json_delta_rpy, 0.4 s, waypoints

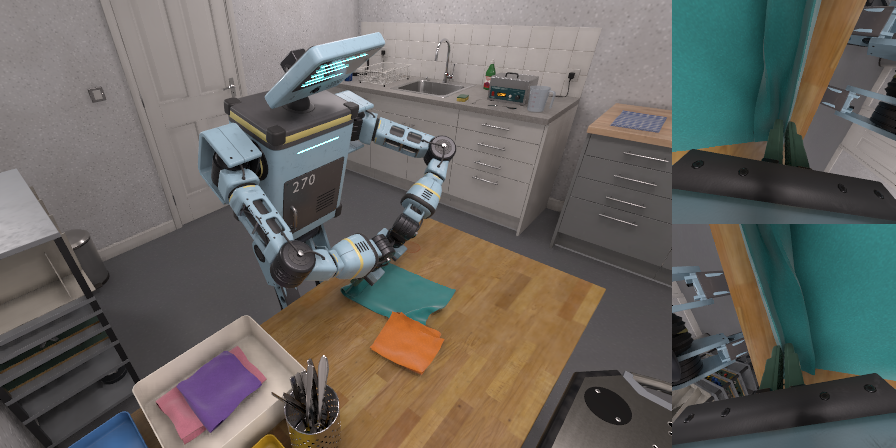R 266 -4 793, -47 -4 -88, 87 9 -48, 4. L 244 150 793, -49 -5 -87, -86 -9 50, 5. Base. Camera 917 -710 1651, -61 58 -54, 71 70 -4

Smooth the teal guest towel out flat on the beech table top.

{"right": {"position": {"x": 4.2, "y": 0.3, "z": -10.5}, "rotation": {"roll": -0.7, "pitch": 6.1, "yaw": 0.0}, "grip": 0.05}, "left": {"position": {"x": 3.5, "y": 0.4, "z": -11.5}, "rotation": {"roll": -0.6, "pitch": 6.4, "yaw": 0.0}}, "base": {"forward": -0.1, "left": 0.0, "turn_left": 0.0}}
